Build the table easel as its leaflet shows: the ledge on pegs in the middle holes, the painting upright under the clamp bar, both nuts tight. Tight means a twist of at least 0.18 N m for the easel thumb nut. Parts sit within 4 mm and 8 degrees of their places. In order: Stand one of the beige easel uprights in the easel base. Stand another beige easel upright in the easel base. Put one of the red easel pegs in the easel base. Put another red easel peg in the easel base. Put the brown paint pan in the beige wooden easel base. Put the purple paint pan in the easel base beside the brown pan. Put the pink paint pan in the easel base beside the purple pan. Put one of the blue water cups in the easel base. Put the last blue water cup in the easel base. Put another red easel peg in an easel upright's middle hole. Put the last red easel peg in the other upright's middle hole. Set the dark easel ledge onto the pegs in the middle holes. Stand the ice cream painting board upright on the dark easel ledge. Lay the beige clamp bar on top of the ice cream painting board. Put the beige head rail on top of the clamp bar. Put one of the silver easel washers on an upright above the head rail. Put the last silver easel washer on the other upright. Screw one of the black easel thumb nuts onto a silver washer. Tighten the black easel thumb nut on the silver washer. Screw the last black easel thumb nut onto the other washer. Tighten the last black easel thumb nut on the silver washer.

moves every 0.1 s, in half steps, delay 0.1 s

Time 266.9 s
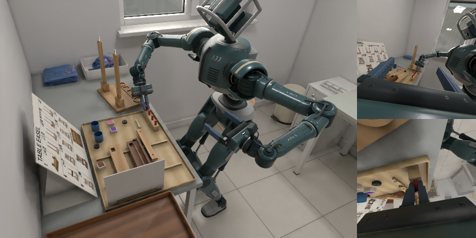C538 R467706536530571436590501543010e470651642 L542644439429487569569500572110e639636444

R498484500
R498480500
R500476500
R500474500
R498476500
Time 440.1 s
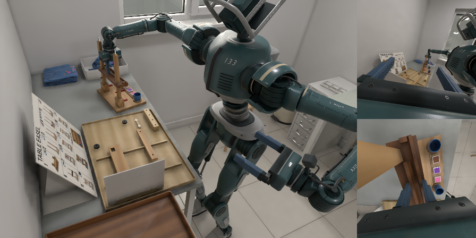C538 R415678579500600501579499561029e486612605 L553619379423487562562500578110e649612394

R500510500
R502510500
R502510500
R500510500
R500510500
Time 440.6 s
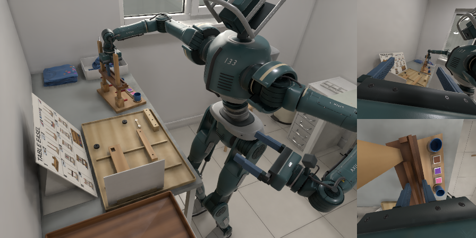C538 R415681579500600501579500561029e486612604 L553619379423487562562500578110e649612394

R500510500
R500510500
R500512500
R500510500
R500506500
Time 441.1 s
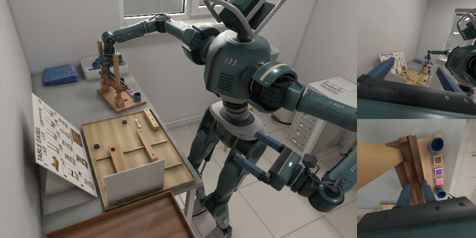C538 R415684579500600501579500561029e485612604 L553619379423487562562500578110e649612394

hold
R500502500
hold
R500502500
R500502498
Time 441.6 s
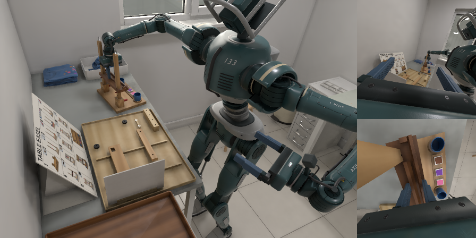C538 R415685579500600501579500561029e485612604 L553619379423487562562500578110e649612394

hold
R502502500
R502502500
R502502500
R500504500
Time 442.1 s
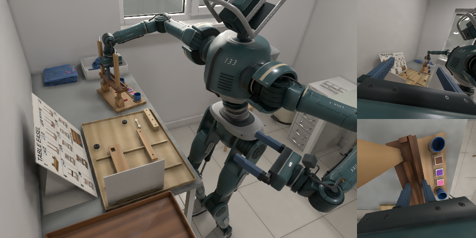C538 R415685578500600501579500561029e485612604 L553619379423487562562500578110e649612394

hold
R500500500500500500500
hold
hold
hold
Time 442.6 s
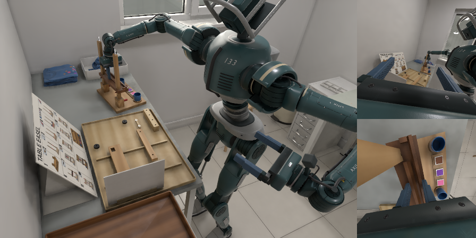C538 R415685578499600501579500561029e485612604 L553619379423487562562500578110e649612394

hold
hold
R502500502500500500514
R502500502500500500510
hold
hold
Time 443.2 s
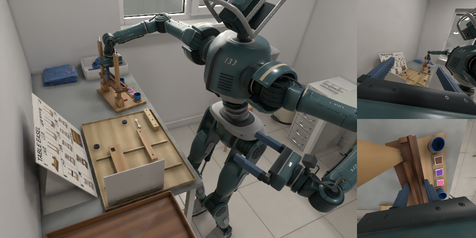C538 R415685579499600501579500561039e485612604 L553619379423487562562500578110e649612394

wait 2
R500478500
R502454502
R510430508
R522414516
R528406520
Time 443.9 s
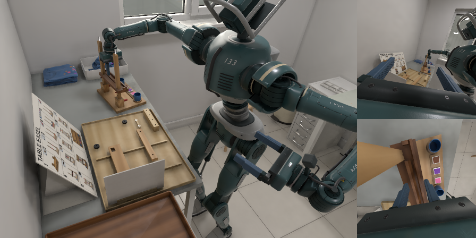C538 R416677579499600501579500561039e487613606 L553619379423487562562500578110e649612394

R532408522
R532408522
R534410516
R538424490500494498500
R544442460500490498503
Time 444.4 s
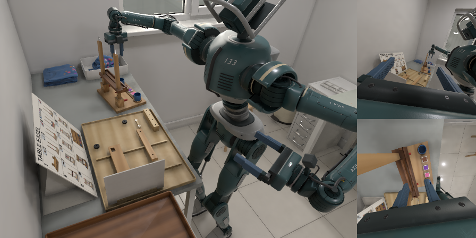C538 R425650585499600500579501561039e494617610 L553619379423487562562500578110e649612394

R546466434500486498500
R546484418500484498496
R548492412500482498500
R548492410500482498496
R548492410500482500500
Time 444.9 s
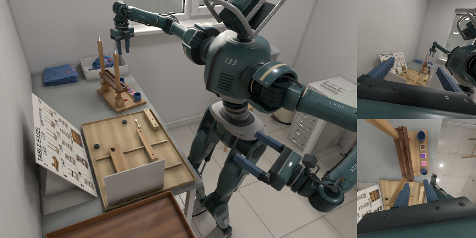C538 R436644568499600501571500570036e494616609 L553619379423487562562500578110e649612394

R547490408500482500500
R547490408498482498500
R545494408498482498500
R541496408498482498500
R537498408500480500496
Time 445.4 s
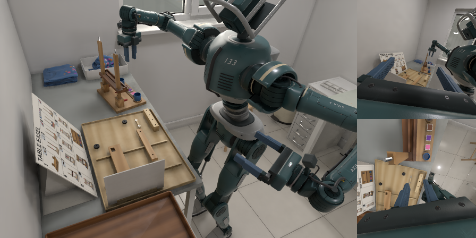C538 R450641542499600501557500582035e485609604 L553619379423487562562500578110e649612394

R531504404500476500500e450450456
R523508400498474498500
R515508400498474498500
R513508402498474498497e448452428
R513506402498472500507
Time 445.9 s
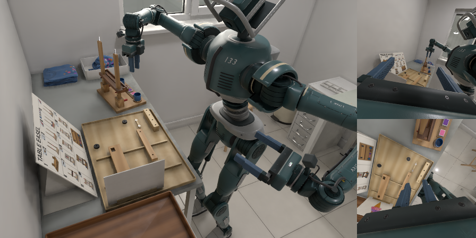C538 R456642517500600501538499592028e471596589 L553619379422487562562500578110e649611394

R515506402498472500500
R517506400498474500500
R519508400500474500497e463468406
R517510398500474500500
R517512400498472500505
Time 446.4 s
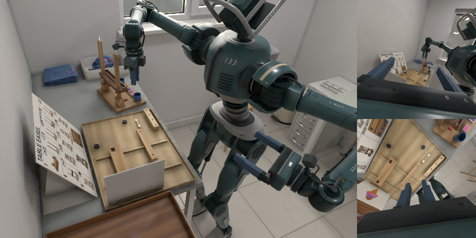C538 R461644491499600502515499599025e461587564 L553619379422487562562500578110e649612394

R517512402498472500500
R515512404498474500500e487490402
R513516404498476500500
R511520404498476500500
R509524404500480500500
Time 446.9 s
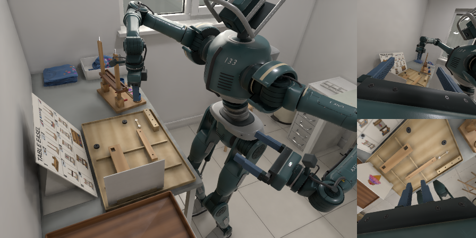C538 R465647468500600501493499600023e457586544 L553619379422487562562500578110e649612394

R507526404500482500500
R507530406498482500500
R509532408498484502500e518520410
R509534408498484502500
R509534408498484500500
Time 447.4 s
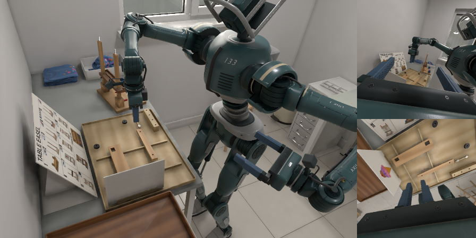C538 R468655441499600501475499597023e461592513 L553619379423487562562500578110e649612394

R507532408498484500500
R505534408500484502500
R505536406500484502500
R504538410498484500500
R504544428498488500500
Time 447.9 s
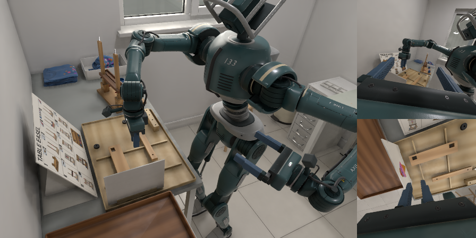C538 R470664416500600501460499592023e473603490 L553619379422487562562500578110e649612394

R504546452
R502542472498498502500
R500532486
R500520494
hold
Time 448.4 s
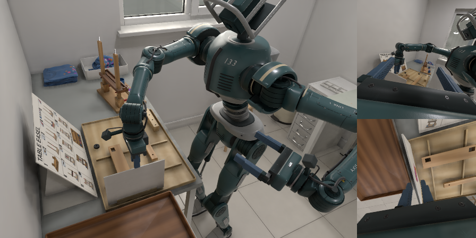C538 R472674407499600500456500590023e480610482 L553619379422487562562500578110e649612394

hold
hold
hold
R500504500
R500510500
R500516498
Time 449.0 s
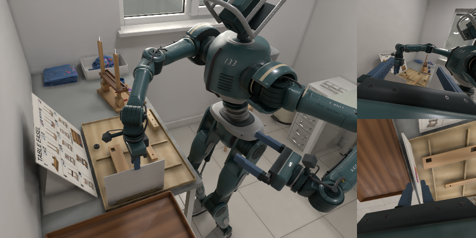C538 R472676407499600500457500590023e480611482 L553619379423487562562500578110e649612394

R498518496
R500520498
R500522500
R500518500
R500514498
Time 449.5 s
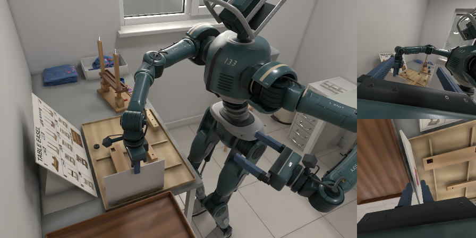C538 R471681406499600500457500590023e481614481 L553619379423487562562500578110e649612394

R500512498
R500508500
R500504500
hold
hold
hold
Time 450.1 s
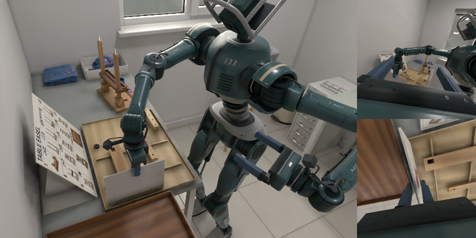C538 R472683406499600500457500590023e482615480 L553619379423487562562500578110e649612394

R500500500500500500477
hold
hold
hold
hold
hold
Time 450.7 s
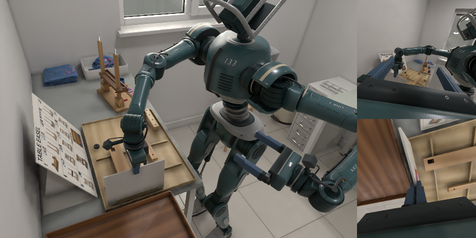C538 R472683406499600500457500590003e482615480 L553619379423487562562500578110e649612394

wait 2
R500492500
R500482500
R500478500
R500480500
R502480500
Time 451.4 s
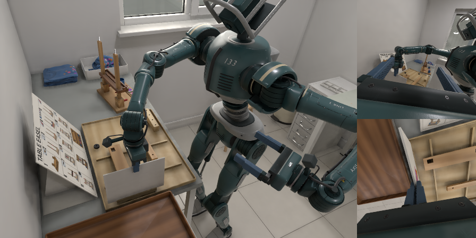C538 R472680406499600500457500590003e481613481 L553619379423487562562500578110e649612394

R502478502
R502466504
R500456512500502500500
R500450538502512500500
R500450568502524500500e442442568
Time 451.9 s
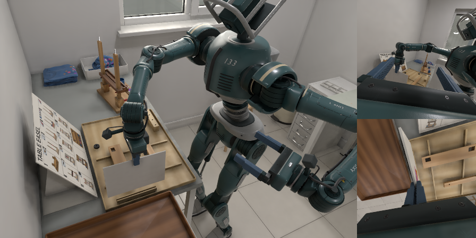C538 R472670409499600500460499592003e477606485 L553619379423486562562500578110e649612394

R504454586500528500500
R505462592500530498500
R505468592500532498500
R503468592502532498500
R505468594502532498500
